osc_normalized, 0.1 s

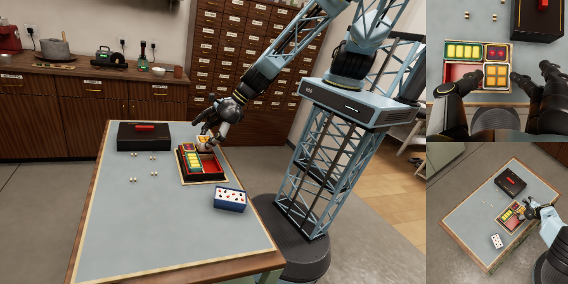R 640 -57 98, 48 -13 -87, -19 -98 4, 53, tips 0 -40 176, 30 95 176, 0 36 178, -30 105 172. Camera 1006 586 497, -46 -74 -49, -88 44 16

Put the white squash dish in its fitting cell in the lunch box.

[-0.004, 0.001, -0.042, 0.000, 0.000, 0.000, 0.49, 0.000, 0.000, 0.000, 0.000, 0.000, 0.000, 0.000, 0.000, 0.000, 0.000, 0.000, 0.000]
